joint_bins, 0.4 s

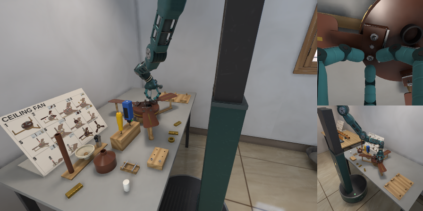R joints 40 27 44 -40 -81 -71, 351 -319 840, 0 0 -100, 76 66 0, 22, tips 0 -19 137, 17 10 137, -17 10 136. Torso joints 842. Base. Camera -65 596 1249, 34 -85 -41, -93 -36 -3

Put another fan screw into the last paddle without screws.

128 118 167 130 105 109 38 128 128 128 128 128 127 128 128 128 128 128 128 128
